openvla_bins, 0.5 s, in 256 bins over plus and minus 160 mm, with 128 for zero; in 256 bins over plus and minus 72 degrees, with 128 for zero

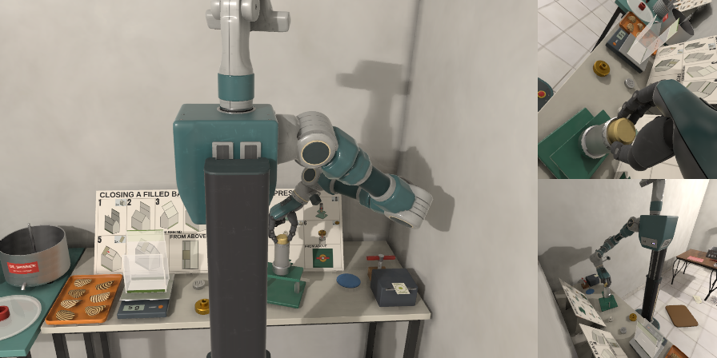R 41 185 1424, 0 92 38, -100 3 -8, 30, tips 16 23 124, 24 67 126, 6 68 125, -10 43 56, -22 42 51. Base. Camera 1688, 2 -93 -38

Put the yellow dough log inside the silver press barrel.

127 117 124 128 129 129 97 127 118 130 129 135 129 128 134 129 128 128 128 128 128 128 128 128 128
